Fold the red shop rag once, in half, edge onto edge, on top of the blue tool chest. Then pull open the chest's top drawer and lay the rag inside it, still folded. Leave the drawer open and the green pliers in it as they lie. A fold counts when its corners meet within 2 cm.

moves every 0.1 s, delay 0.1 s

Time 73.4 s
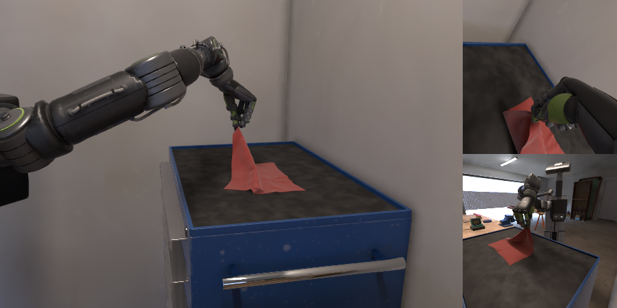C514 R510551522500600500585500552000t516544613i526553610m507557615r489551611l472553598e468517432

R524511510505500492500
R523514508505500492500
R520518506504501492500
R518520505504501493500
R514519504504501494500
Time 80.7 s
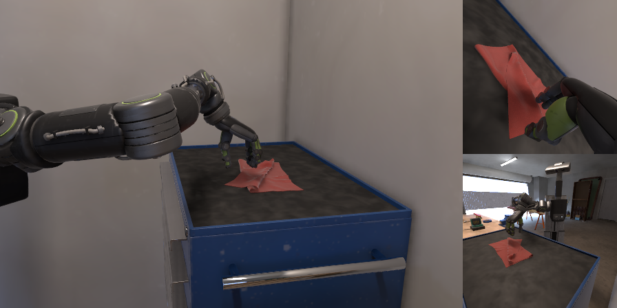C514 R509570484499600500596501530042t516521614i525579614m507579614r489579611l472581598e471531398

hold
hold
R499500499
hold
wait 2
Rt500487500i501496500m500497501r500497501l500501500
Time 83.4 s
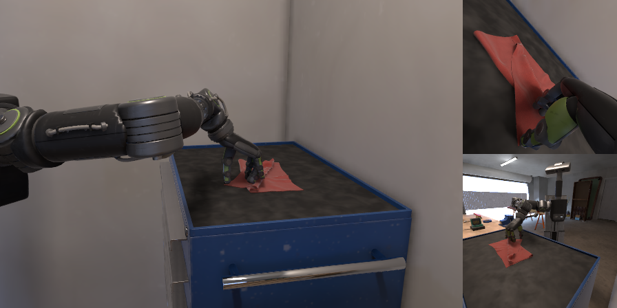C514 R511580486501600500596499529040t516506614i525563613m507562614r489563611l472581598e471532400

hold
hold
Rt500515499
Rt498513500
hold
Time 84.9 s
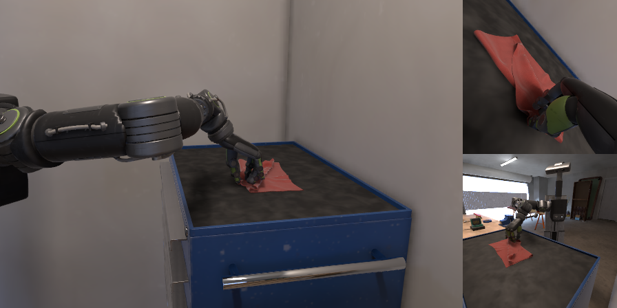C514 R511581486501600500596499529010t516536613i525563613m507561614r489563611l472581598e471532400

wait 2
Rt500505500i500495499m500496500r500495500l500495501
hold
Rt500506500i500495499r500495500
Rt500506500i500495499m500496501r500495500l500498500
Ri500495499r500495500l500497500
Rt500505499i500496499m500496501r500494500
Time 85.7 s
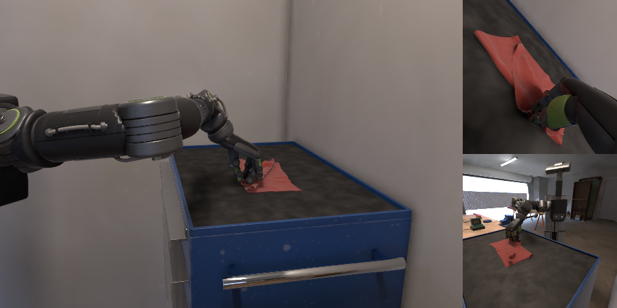C514 R511580486501600500596499529000t516541614i525556611m507556614r489557612l472576599e471532400

Rt501507498i500496499m500494500r500495499l500501500
Rm500499499
Rt501506498i499498499m500498498l500499501
R498503500t501510497i499496499m499497498l500492501
R498502500t502514496i498494498m499494498l500487501
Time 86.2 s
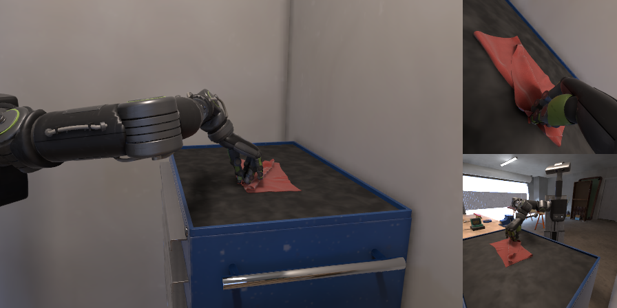C514 R511580486501600500596499529000t516542614i526554610m507555615r489551611l472575599e471532400

Rl500484500
Rm500495498l500484498
hold
hold
R499502500
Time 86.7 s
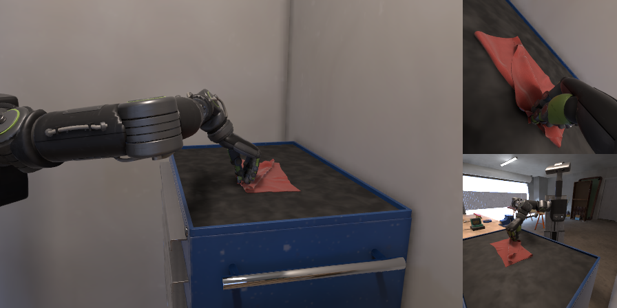C514 R511580485501600500596499529000t516542614i525553610m507554615r489551611l472553598e471532400

hold
R498499500
R497493500
R498487499500502501500
R501481497500506500500
R504479496500509499500
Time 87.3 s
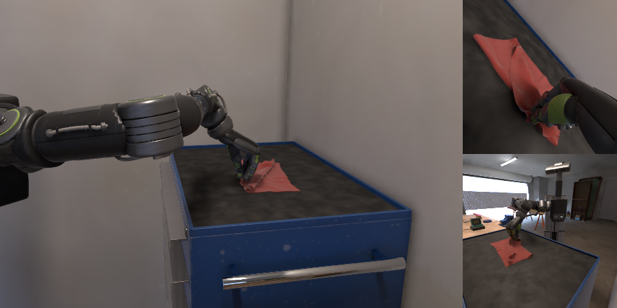C514 R511576485500600500597500526000t516542614i525553610m507554615r489551611l472553598e471531400

R507478495500512499500
R506483496500511499500
R503491497
hold
hold
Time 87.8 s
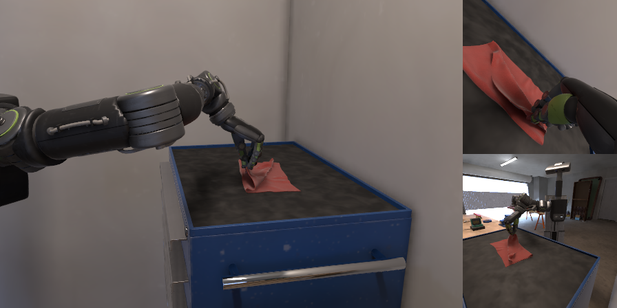C514 R514570483501600500599499512000t516542614i525553610m507554615r489551611l472553598e471528402

hold
R505496499500507499500
R511493498500515498500
R514491497500520497500
R515492496500520497500
R516495495500520497500
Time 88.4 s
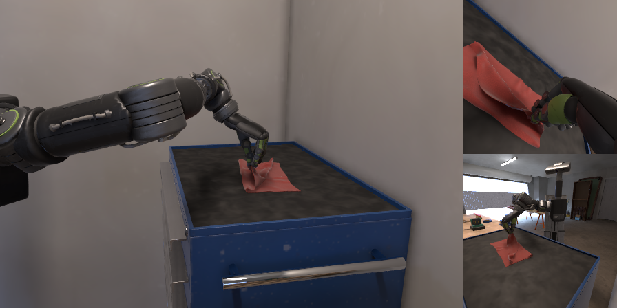C514 R518567482504600500600496493000t516542614i525553610m507554615r489551611l472553598e471524407

R516498495499520496500
R517501495499520496500
R517503495498520495500
R517506495498519494500
R517509495497518494500e500503525
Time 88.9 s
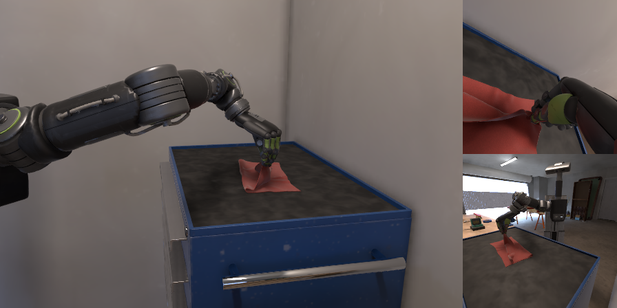C514 R527568479510599495591489459000t516542614i525553610m507554615r489551611l472553598e471521419

R516511495497517494500e500506526
R514512496496515494500e499507526
R508508498497510496500
R502503500499504498500
hold
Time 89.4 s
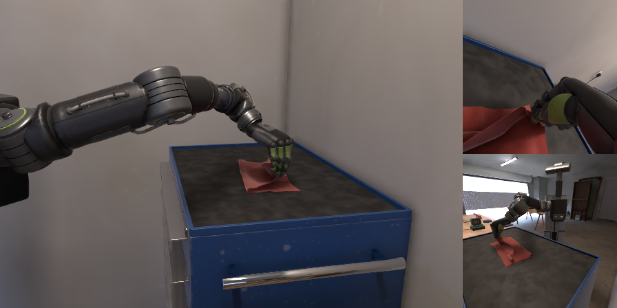C514 R535573478516598487577480440000t516543613i525553610m507554615r489551611l472553598e471524429

hold
hold
hold
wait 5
R503502498499500498500
R506506496498500497500
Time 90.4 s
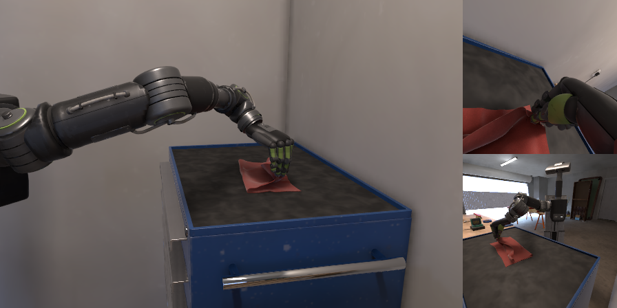C514 R535573478516598487577480440000t516543613i525553610m507554615r489551611l472553598e471524429

R507509496498500497500
R506509497
R504509498499500499500
R502508499
hold
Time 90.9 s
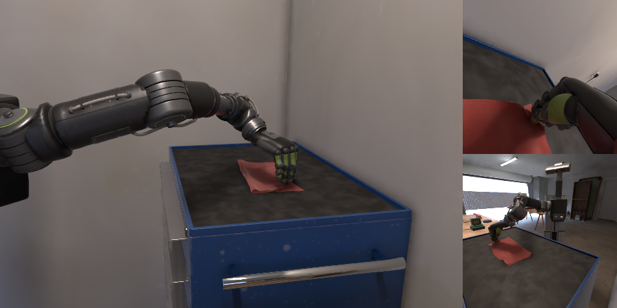C514 R538578476519597485577475440000t516543613i525553610m507554615r489551611l472553598e471526430

R499501499
hold
hold
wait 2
R499499499r500499500l501499500
R500499499t501506498i500502500m500502499r500506502l500504501
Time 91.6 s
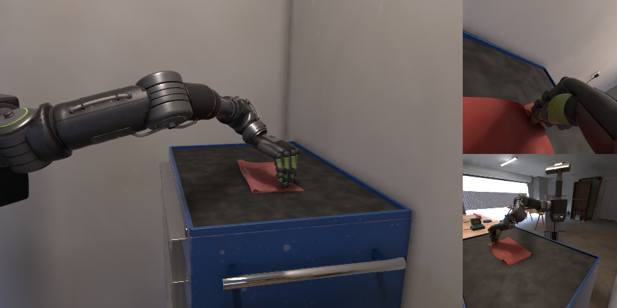C514 R538579476519597485576475440000t516543613i525553610m507554615r489551611l472553598e471526430

R501499498t500492500i501514503m500512500r500516502l499514502
Rt501486500i500522503m500521499r500522501l499521501
R501498498t500481500i500521503r500518500l500516500
R501497499i499512502m500512500r500510499l501511499
R501497498r500506499l501507499
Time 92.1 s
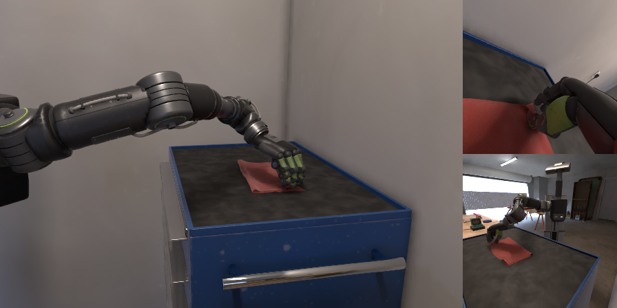C514 R540578475519597485576475440032t516527613i525576614m507574614r489573612l471573599e471526430

R500497499
hold
R499498500
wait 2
R500491499
R501484498500499500500
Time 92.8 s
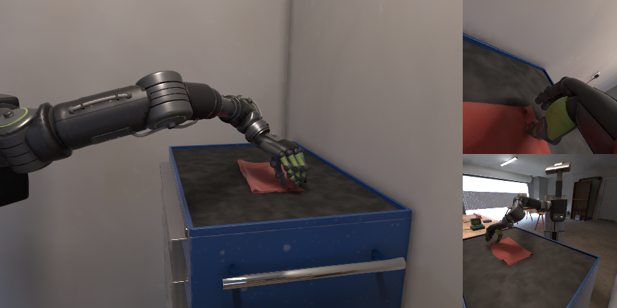C514 R540578475519597485576475440036t516524613i525576614m507576615r489576611l472578598e471525429

R499481499501495501500
R495483501501490502500
R493487503501486502500
R492489503502484503500
R492490503502484503500e502501475
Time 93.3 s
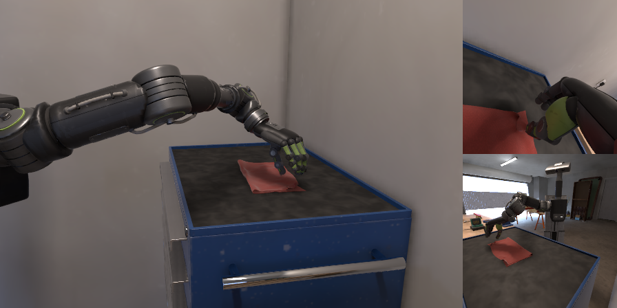C514 R539570475519598489585478452036t516524613i525576614m507576615r489576611l472578598e471522421

R492490504502484504500e502505476
R492491505502484503500e501504479
R492492504502484503500
R494494503501490502500
R497496501500496501500
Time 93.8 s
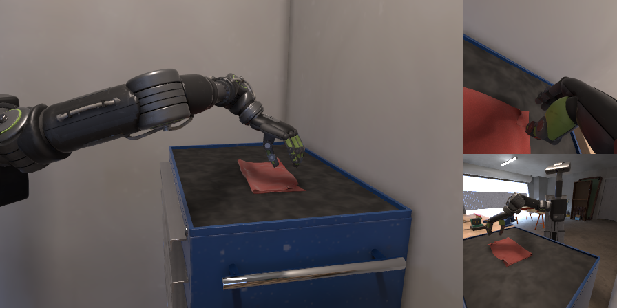C514 R536566478515599497596484476036t516524613i525576614m507576615r489576611l472578598e472524411

hold
hold
hold
R500504499499507498500
R502509499498515495500
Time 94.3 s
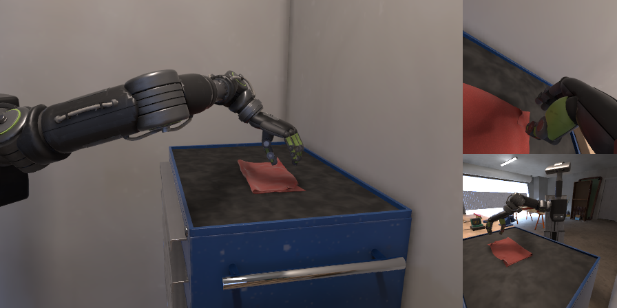C514 R535566478515599497596485477036t516524613i525576614m507576615r489576611l472578598e472523413

R503512500497519493500
R504511500497519493500
R503511499497519494500
R503511498497518494500
R501513498498512496500
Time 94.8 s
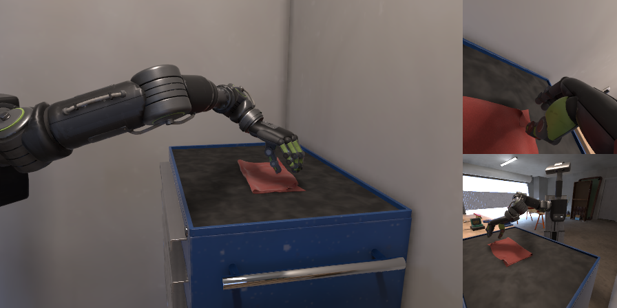C514 R538572477522597486582474450036t516524613i525576614m507576615r489576611l472578598e471523427

R501514499499506498500
R501512498
R502508497
R503503496
R504500495
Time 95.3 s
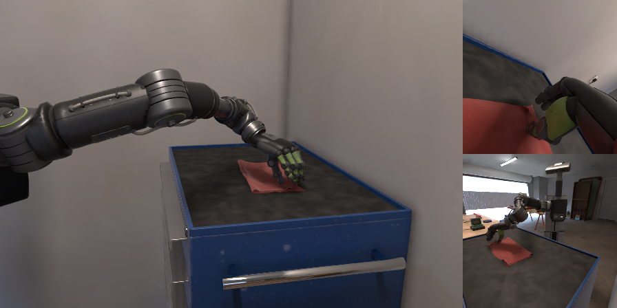C514 R539578476523596483577471443036t516524613i525576614m507576615r489576611l472578598e471525430

R504496496
R503493497
R503491497
R503491496
R504492495
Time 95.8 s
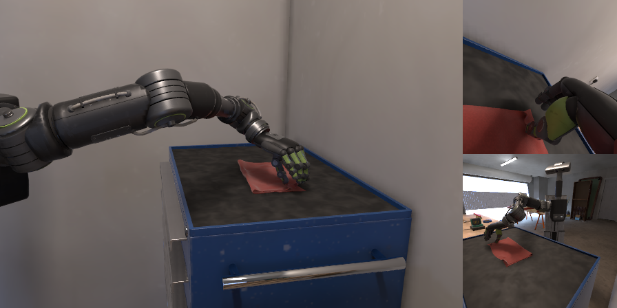C514 R542576474523596483577471443036t516524613i525576614m507576615r489576611l472578598e471524429

R505493495e501502496
R507496494e502504497
R509498492
R510501492500500499500
R509503492
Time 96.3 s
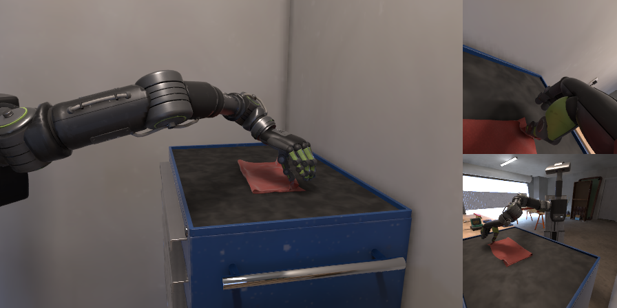C514 R546574471523596483577471443036t516524613i525576614m507576615r489576611l472578598e472526428

R508506493
R507507494
R504507496
R502506497
R500505498
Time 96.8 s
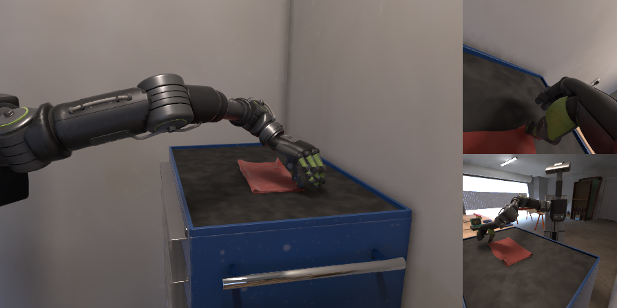C514 R550578469524596483577471443036t516524613i525576614m507576615r489576611l472578598e472527428

R499503499
R499502500
R499501500
R498495500
R497487501
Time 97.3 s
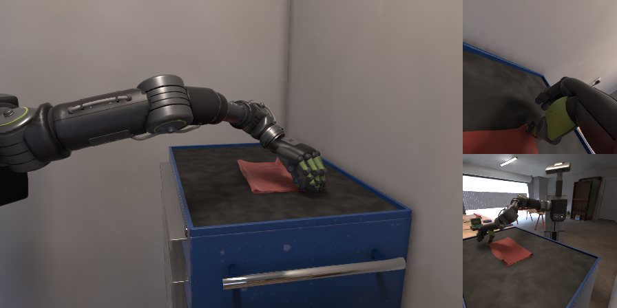C514 R550578468524596483577471443035t516525613i525576614m507576615r489576611l472578598e472527428

R497478502
R496474502
R496481501
hold
hold
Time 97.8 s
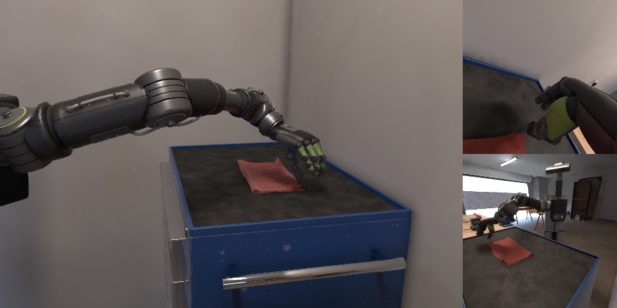C514 R549570469524596483577471443036t516524613i525576614m507576615r489576611l472578598e471524427

hold
R499508498
R498516496
R499519495
R499515497
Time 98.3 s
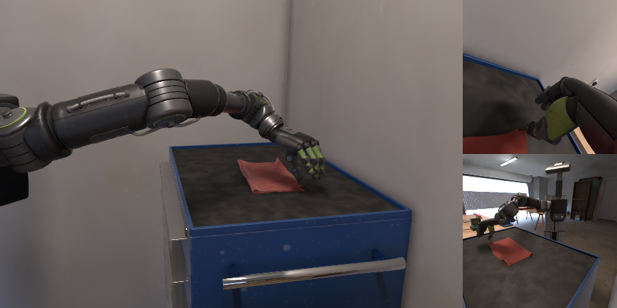C514 R549574468524596483577471443036t516524613i525576614m507576615r489576611l472578598e472525427

R499512498
R499509500e501507498
R499505500
hold
hold
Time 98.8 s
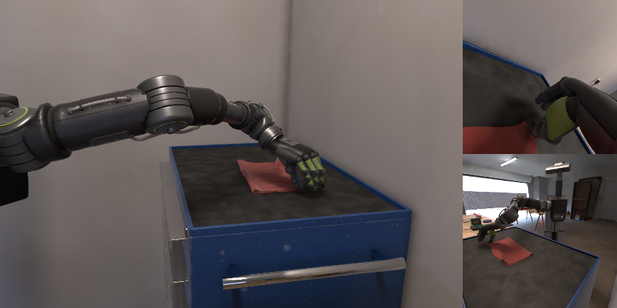C514 R549579468524596483577471443035t516525613i525576614m507576615r489576611l472578598e472528426

hold
Rt500498501
R499501499499500500500t500497501
R498496501
R495492503
R491493505
R489497506t500499500
